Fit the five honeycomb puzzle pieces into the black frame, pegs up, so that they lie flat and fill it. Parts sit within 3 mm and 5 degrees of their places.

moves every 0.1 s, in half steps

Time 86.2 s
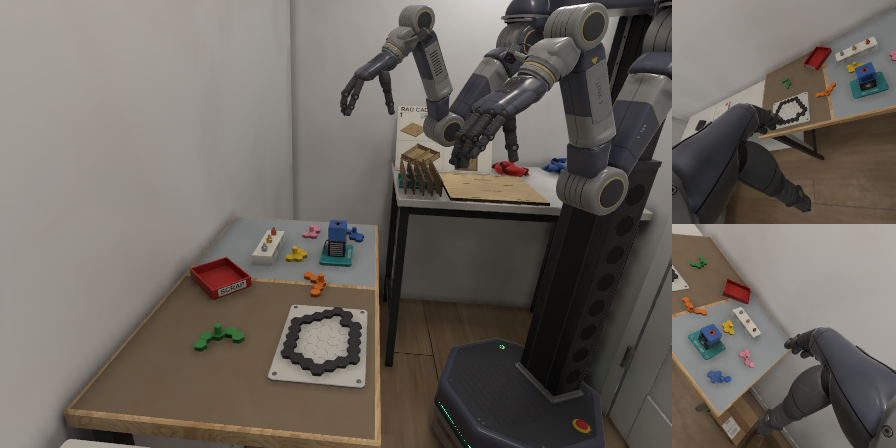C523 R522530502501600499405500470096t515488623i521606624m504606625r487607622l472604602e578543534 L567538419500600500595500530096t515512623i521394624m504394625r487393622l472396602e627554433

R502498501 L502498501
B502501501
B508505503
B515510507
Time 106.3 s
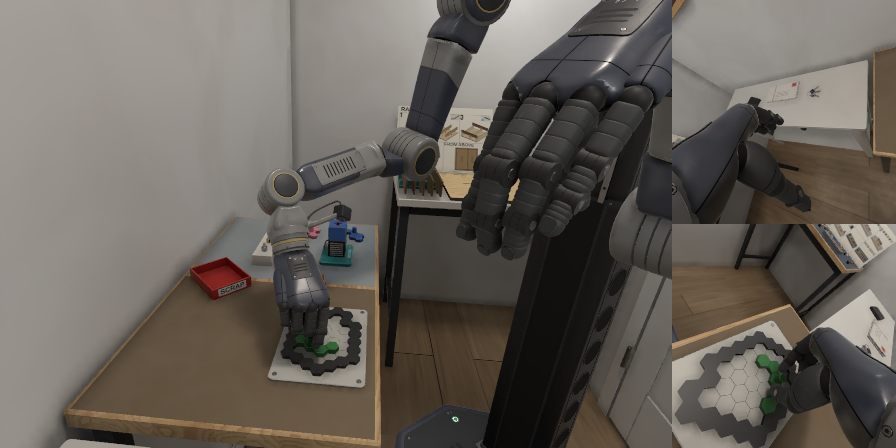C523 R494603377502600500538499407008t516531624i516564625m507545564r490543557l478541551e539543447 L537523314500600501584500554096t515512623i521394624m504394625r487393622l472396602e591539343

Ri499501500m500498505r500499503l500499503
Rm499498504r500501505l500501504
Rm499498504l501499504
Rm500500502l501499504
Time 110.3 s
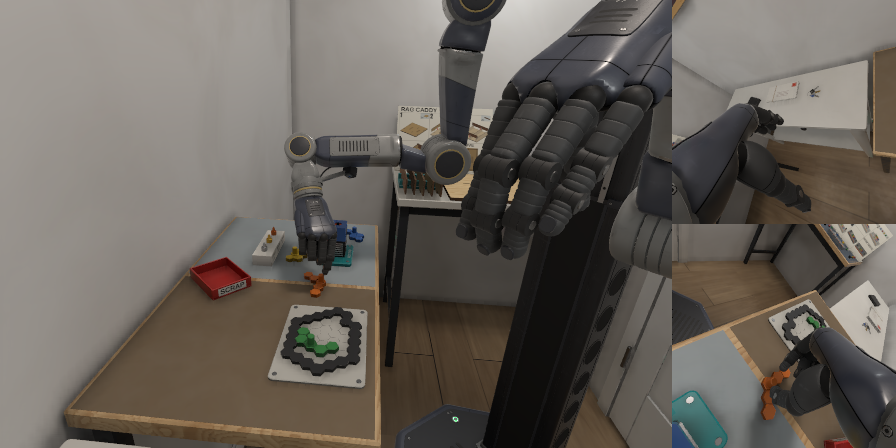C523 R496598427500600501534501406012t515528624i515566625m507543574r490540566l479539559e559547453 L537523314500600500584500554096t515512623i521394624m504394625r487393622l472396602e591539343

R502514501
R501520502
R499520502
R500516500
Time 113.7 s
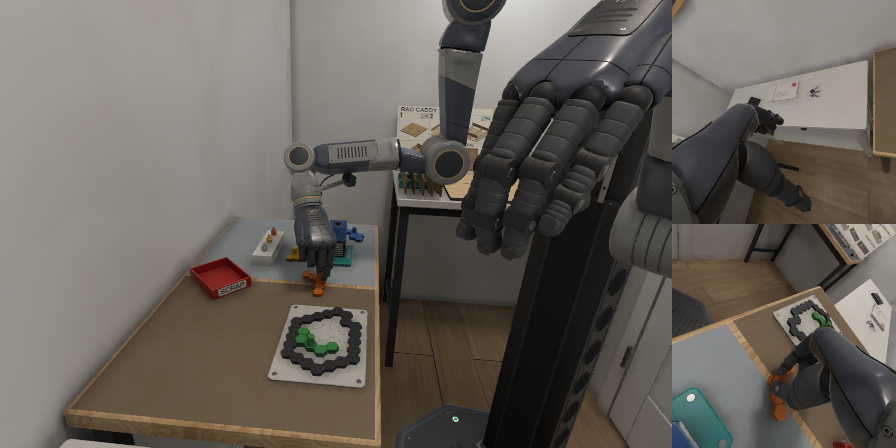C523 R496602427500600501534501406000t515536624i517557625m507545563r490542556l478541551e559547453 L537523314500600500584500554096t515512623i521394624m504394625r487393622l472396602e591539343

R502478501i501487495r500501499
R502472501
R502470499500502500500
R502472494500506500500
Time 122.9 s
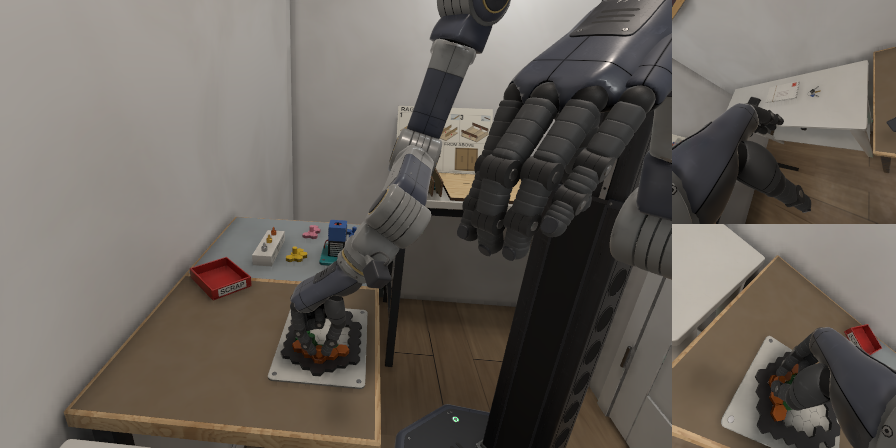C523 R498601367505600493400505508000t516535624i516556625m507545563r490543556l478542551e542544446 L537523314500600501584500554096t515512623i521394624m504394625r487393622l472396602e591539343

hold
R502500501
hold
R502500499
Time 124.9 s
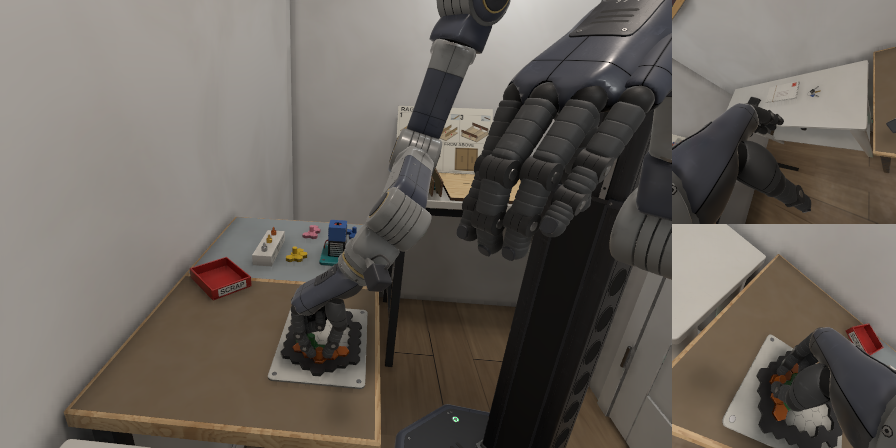C523 R498603367505600493400505508003t515534624i516559625m507545563r490543556l478542551e542544445 L537523314500600501584500554096t515512623i521394624m504394625r487393622l472396602e591539343

Rt500496500i499505500m500500501r500500501
Rt500494500i499507500m500499505r500497503l500500503
Rm500499504r500498506l501498505
Rm499499507r500499504l501497506
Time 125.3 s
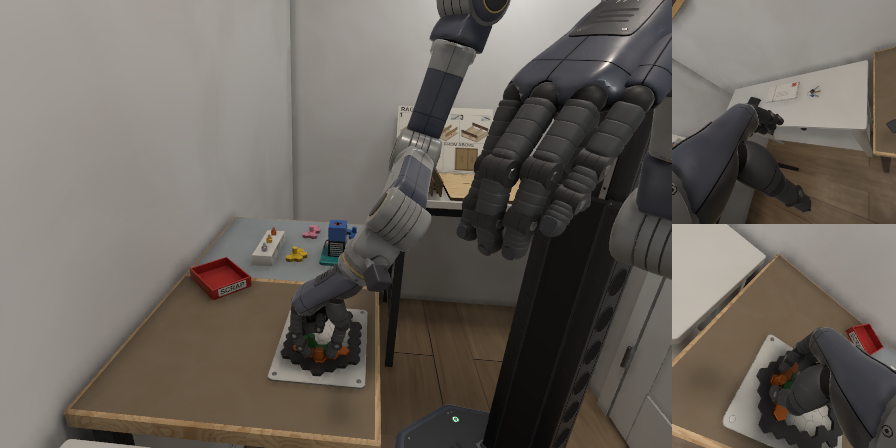C523 R498603367505600493400505508011t515528624i515565625m507544567r490540560l478541555e542544445 L537523314500600501584500554096t515512623i521394624m504394625r487393622l472396602e591539343

Rr500500503l500499503
Rm499500505r500500502l500500502
Rm500500502r500500502l500500502
Rm500500502r500500502
Rm500500502r500500502
Rr500500502l501500501
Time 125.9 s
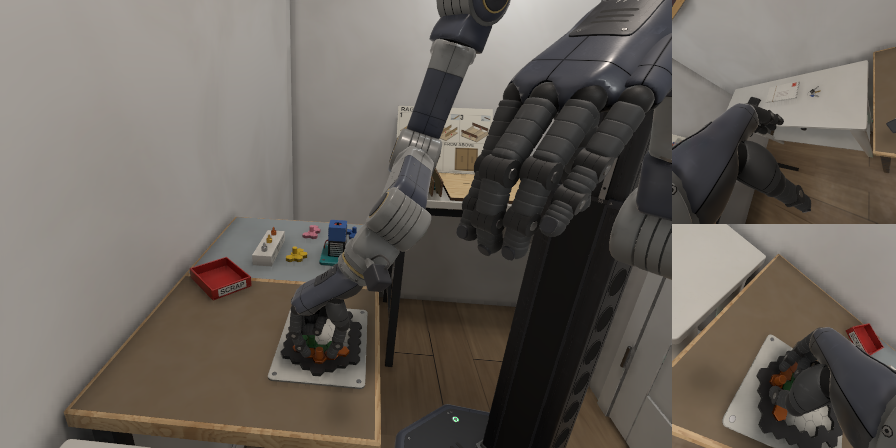C523 R498603367505600493400505508012t515528624i515566625m506543573r490540564l478540559e542544445 L537523314500600501584500554096t515512623i521394624m504394625r487393622l472396602e591539343

R502496501r500500502
R501490502
R501482502l500499501
R502476501
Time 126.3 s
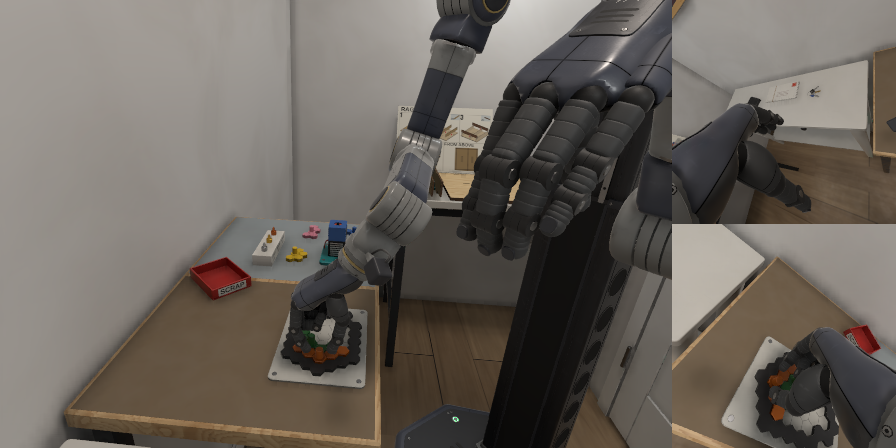C523 R498600367505600493400505508012t515528624i515566625m506543574r490540566l479539559e542544446 L537523314500600501584500554096t515512623i521394624m504394625r487393622l472396602e591539343

R501470502502500501500
R499466512502504501500
R495468524500508500500
R494470542500514500500
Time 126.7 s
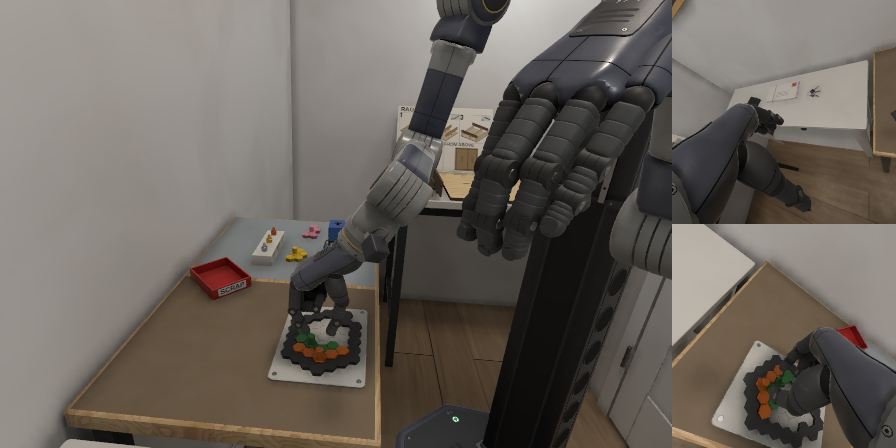C523 R497594369504600493401505511012t515528624i515566625m506543574r490540566l479539560e543544447 L537523314500600501584500554096t515512623i521394624m504394625r487393622l472396602e591539343

R492470558502518501500
R492470566502522501500
R488472571502524501500
R488472571502524501500
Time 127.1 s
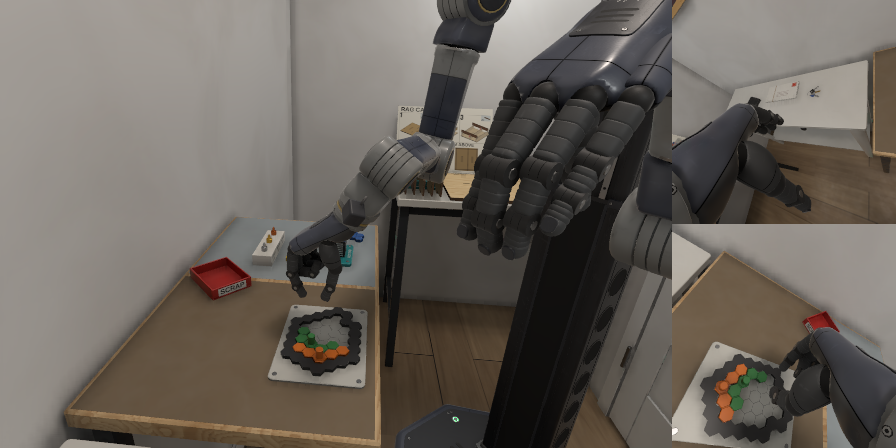C523 R494586385503600493405505529012t515528624i515566625m506543574r490540566l479539560e550546451 L537523314500600501584500554096t515512623i521394624m504394625r487393622l472396602e591539343

R488472571502524501500
R488472571502524501500
R488472571502524501500
R490472572502524501500
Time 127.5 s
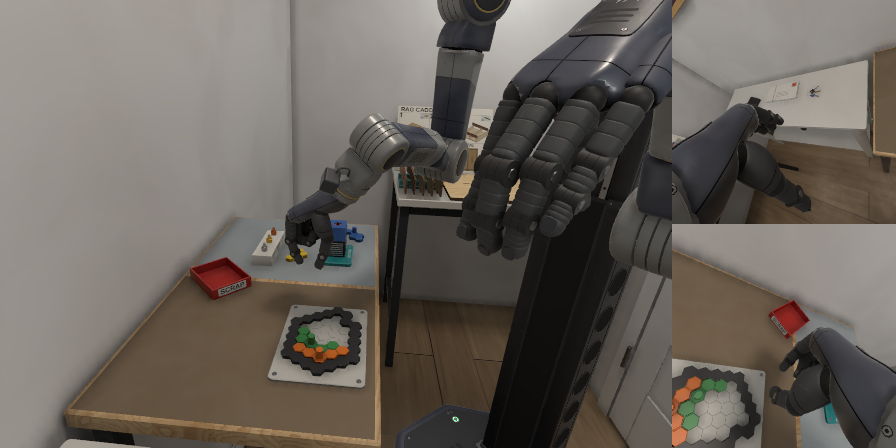C523 R491580401501600494412504547012t515528624i515566625m506543574r490540566l479539560e558547454 L537523314500600501584500554096t515512623i521394624m504394625r487393622l472396602e591539343

R490472572502524501500
R490476572502526501500
R492482573502526501500
R492488573502526501500
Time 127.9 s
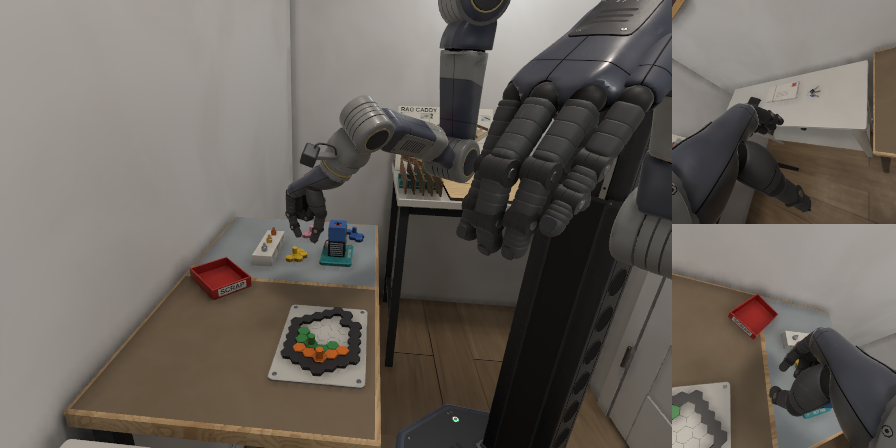C523 R489576417500600494422504563012t515528624i515566625m506543574r490540566l479539560e563547455 L537523314500600501584500554096t515512623i521394624m504394625r487393622l472396602e591539343

R495494576502528501500
R497498578502530501500
R499500577502530501500
R499500577502528501500
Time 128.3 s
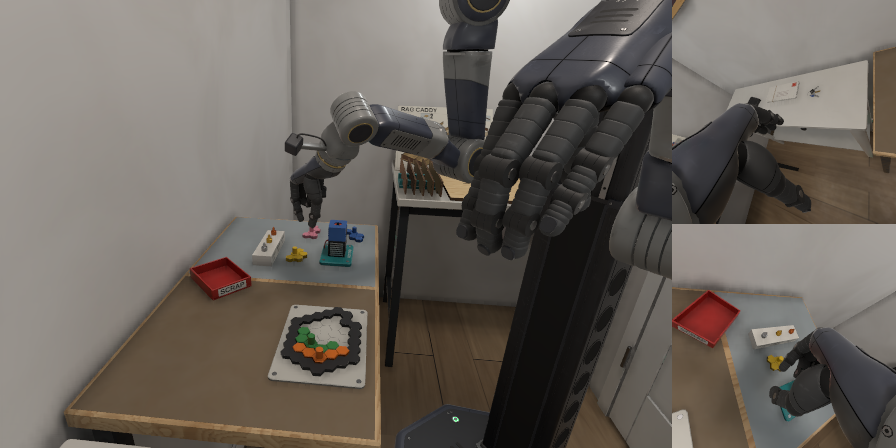C523 R487575434499600495439503579012t515528624i515566625m506543574r490540566l479539560e568547455 L537523314500600501584500554096t515512623i521394624m504394625r487393622l472396602e591539343

R499500577502528499500
R499500577502528499500
R497498576502530501500
R497498576502530501500
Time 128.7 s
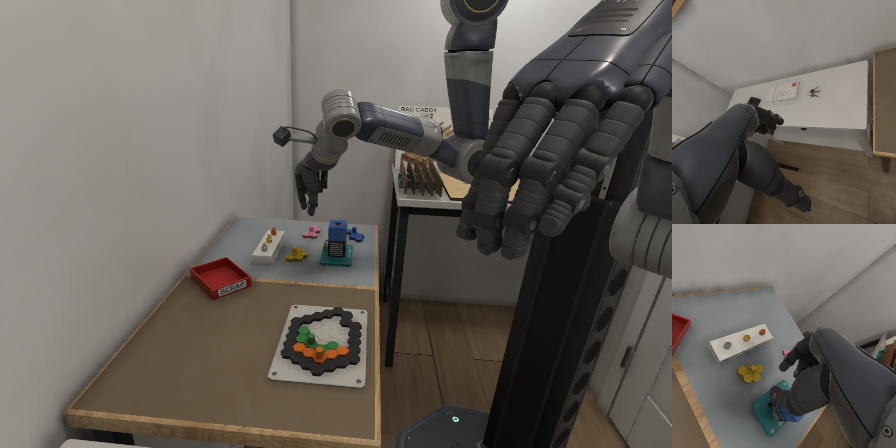C523 R486575451498600497458502591012t515528624i515566625m506543574r490540566l479539560e570547453 L537523314500600501584500554096t515512623i521394624m504394625r487393622l472396602e591539343

R497500576500528500500
R500506575500528500500
R502512575502528499500
R502518573502528499500
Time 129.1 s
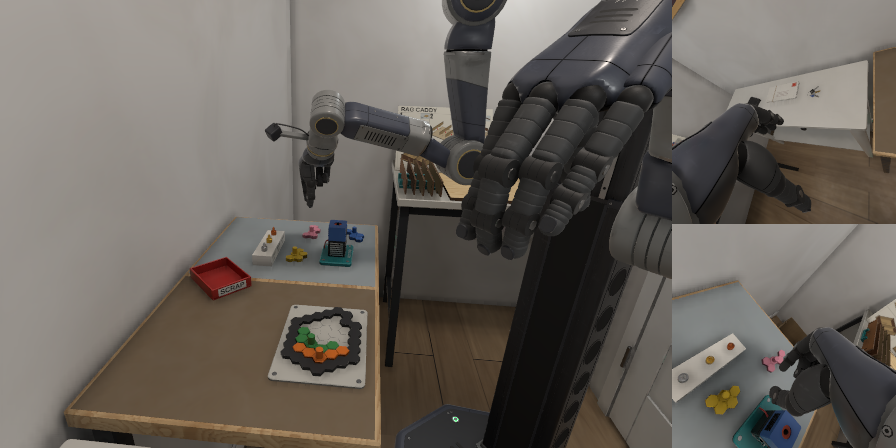C523 R486577468499600497478502598012t515528624i515566625m506543574r490540566l479539560e568547452 L537523314500600500584500554096t515512623i521394624m504394625r487393622l472396602e591539343

R503522571502526501500
R503526571502526501500
R503528569502524501500
R502530559500520500500
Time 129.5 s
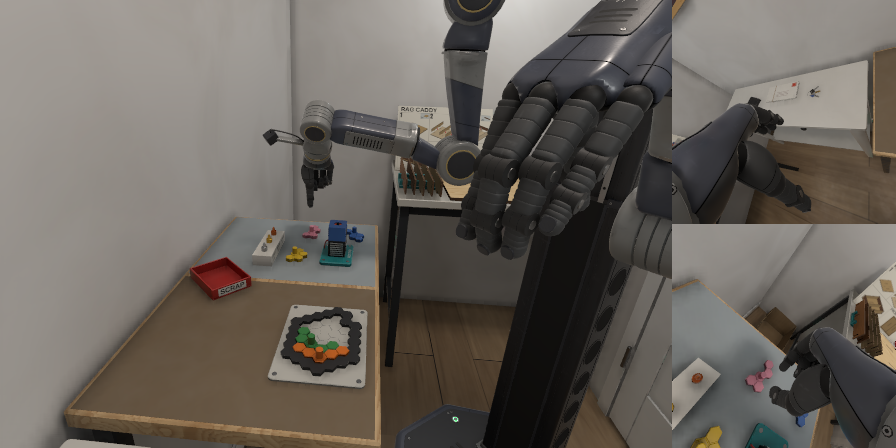C523 R486584483498600498497502600012t515528624i515566625m506543574r490540566l479539560e565547452 L537523314500600500584500554096t515512623i521394624m504394625r487393622l472396602e591539343

R502532546501516498500
R503534528502510499500
R503536511502504501500
R503538503
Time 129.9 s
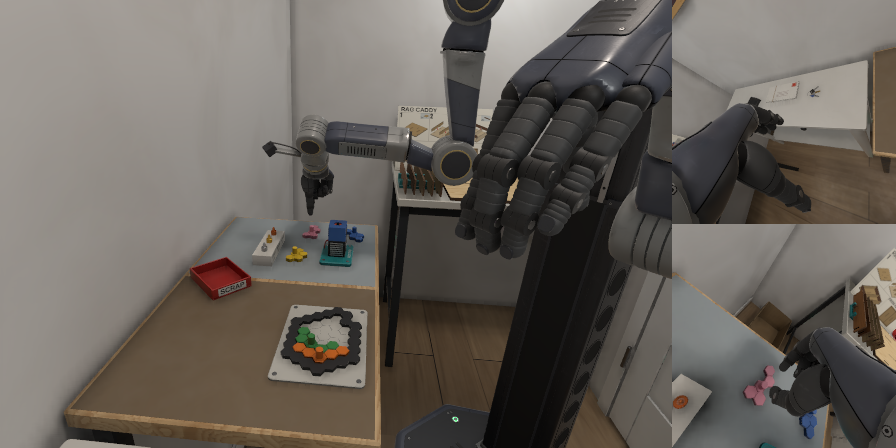C523 R486591488499600499503501600012t515528624i515566625m506543574r490540566l479539560e563547452 L537523314500600500584500554096t515512623i521394624m504394625r487393622l472396602e591539343

R502536501
R502528501
R502518501
R502508499
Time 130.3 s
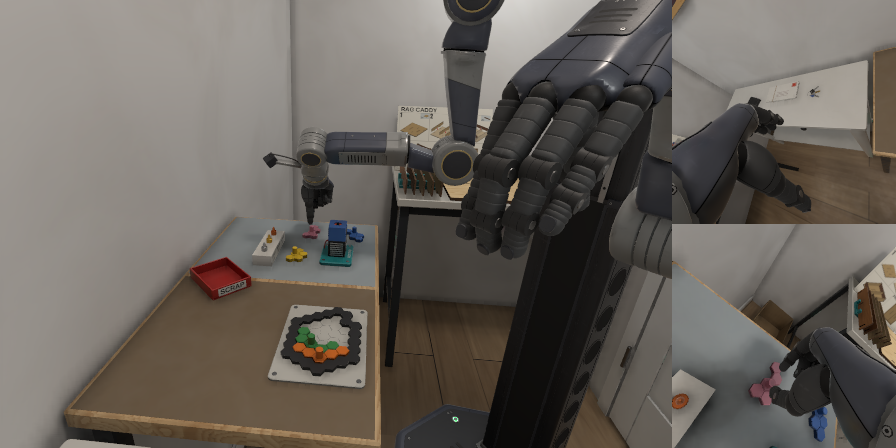C523 R486597488499600499504501600012t515528624i515566625m506543574r490540566l479539560e564547452 L537523314500600500584500554096t515512623i521394624m504394625r487393622l472396602e591539343

hold
hold
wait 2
R502508501
R502516501
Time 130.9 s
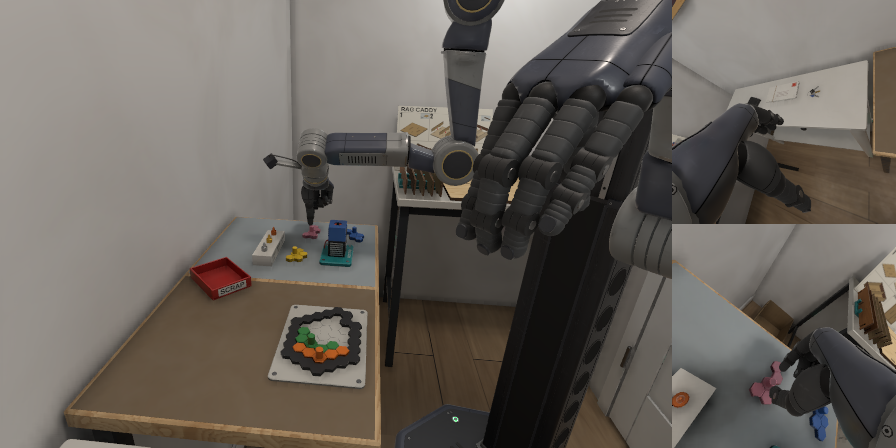C523 R486598488499600499503501600012t515528624i515566625m506543574r490540566l479539560e564547452 L537523314500600500584500554096t515512623i521394624m504394625r487393622l472396602e591539343

R502520501
R502520501501502498500
R500516500
R500510500
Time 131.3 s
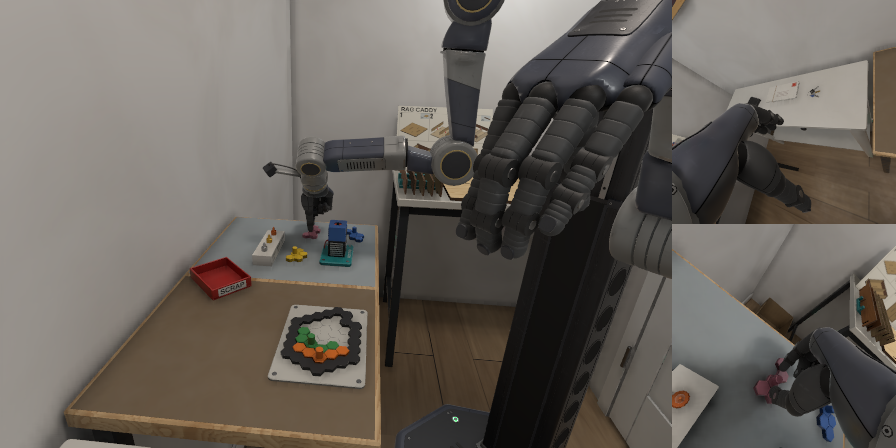C523 R486603488500600499504501600012t515528624i515566625m506543574r490540566l479539560e563547452 L537523314500600500584500554096t515512623i521394624m504394625r487393622l472396602e591539343

R502504501
hold
hold
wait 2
R501500498t500503500i500496500
